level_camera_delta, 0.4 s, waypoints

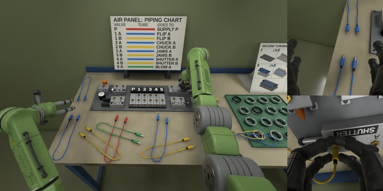R 255 570 635, 4 96 29, -99 0 14, 0, tips 18 -6 144, 18 5 143, -18 11 145, -18 -11 145. L -419 517 427, -15 64 75, 98 0 20, 126, tips 18 74 147, 18 -74 147, -18 -74 147, -18 74 147. Base. Head 0 46. Camera 637, 0 72 70, 100 0 0

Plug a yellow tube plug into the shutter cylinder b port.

R501514497498500500500t500508496i500488494m500481492r500519492 L500500501500500500500t500500500i500500500m500500500r500500500 B500500500
